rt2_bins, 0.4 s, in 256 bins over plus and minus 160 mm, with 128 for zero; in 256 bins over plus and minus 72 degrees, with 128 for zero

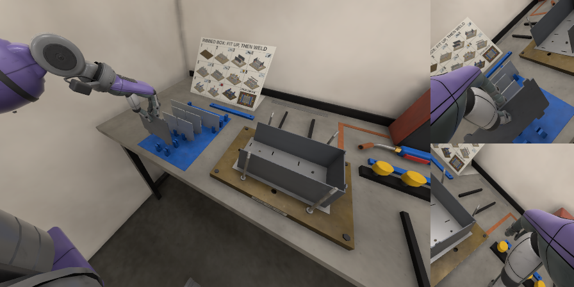R 490 -251 252, 0 0 -100, 95 30 0, 72, tips 15 -12 123, 16 105 124, 6 44 74, -10 40 66. L 392 406 164, 6 -2 -100, -95 31 -6, 0, tips 17 -41 124, 22 -54 126, 4 -51 124, -13 -47 121. Base. Camera 172 42 433, 60 36 -71, 52 -85 0

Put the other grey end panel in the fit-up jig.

0 128 128 128 128 128 128 66 128 128 128 128 128 128 128 128 128 128 128 128 151 85 157 128 128 99 255 128 128 128 128 128 128 128 128 128 128 128 128 128 128 128
